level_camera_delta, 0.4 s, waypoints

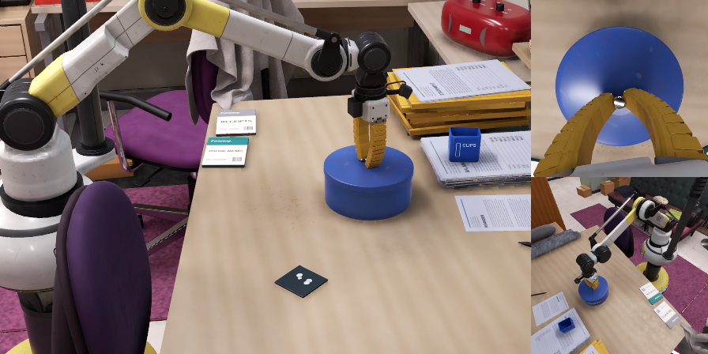R 198 916 1677, 0 100 0, 36 0 -93, 14. Camera 1007, -2 49 87, 100 3 0

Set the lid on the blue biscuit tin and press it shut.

R501503500500500500528
